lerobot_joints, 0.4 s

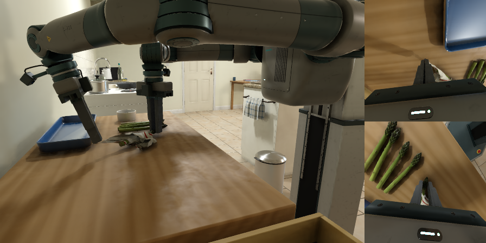R joints 91 18 -95 103 -91 85 -143, 557 -6 24, 0 0 -100, -75 67 0, 18. L joints 93 17 -100 52 110 -97 -134, 716 160 54, -29 -6 -96, 20 -98 0, 2. Torso joints 674. Base. Camera 539 742 235, -10 -96 -24, -99 11 -2
{"right_j1.pos": 90.7, "right_j2.pos": 17.5, "right_j3.pos": -94.6, "right_j4.pos": 102.6, "right_j5.pos": -90.9, "right_j6.pos": 85.4, "right_j7.pos": -143.2, "right_grip.pos": 14, "left_j1.pos": 93.4, "left_j2.pos": 17.2, "left_j3.pos": -99.9, "left_j4.pos": 51.9, "left_j5.pos": 110.0, "left_j6.pos": -97.0, "left_j7.pos": -134.3, "left_grip.pos": 1, "t1.pos": 674.4, "forward.pos": 0.0, "left.pos": 0.0, "turn_left.pos": 0.0}

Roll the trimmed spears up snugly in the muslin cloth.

{"right_j1.pos": 90.8, "right_j2.pos": 18.7, "right_j3.pos": -94.5, "right_j4.pos": 104.7, "right_j5.pos": -90.5, "right_j6.pos": 85.6, "right_j7.pos": -141.0, "right_grip.pos": 10, "left_j1.pos": 93.6, "left_j2.pos": 18.2, "left_j3.pos": -99.9, "left_j4.pos": 54.0, "left_j5.pos": 109.2, "left_j6.pos": -95.6, "left_j7.pos": -133.4, "left_grip.pos": 3, "t1.pos": 674.4, "forward.pos": 0.0, "left.pos": 0.1, "turn_left.pos": 0.0}
